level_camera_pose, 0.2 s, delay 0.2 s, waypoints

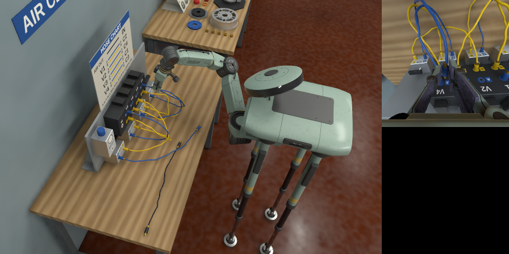R -121 1263 1336, -28 95 14, -41 1 -91, 15. Base. Camera 1528, 3 76 64, 100 -4 0
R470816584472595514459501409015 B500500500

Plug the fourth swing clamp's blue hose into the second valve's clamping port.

R460818564470595509472501404000 B500499500
